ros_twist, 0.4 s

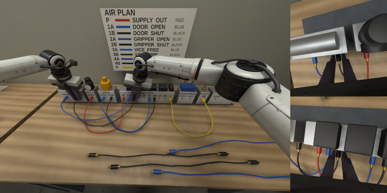R 585 66 59, 18 23 -96, -2 -97 -24, 19. L 594 412 60, 18 17 -97, -4 -98 -18, 19. Base. Head 0 41. Camera 154 0 454, 75 0 -66, 0 -100 0

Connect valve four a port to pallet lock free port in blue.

right_twist: {linear: {x: -0.005, y: -0.005, z: 0.023}, angular: {x: 0.00, y: 0.00, z: 0.00}}
right_gripper: {position: 0.019}
left_twist: {linear: {x: -0.004, y: -0.005, z: 0.024}, angular: {x: 0.00, y: 0.00, z: 0.00}}
left_gripper: {position: 0.019}
cmd_vel: {linear: {x: -0.001, y: 0.000}, angular: {z: 0.000}}
head: {pan: 0.00, tilt: 0.00}
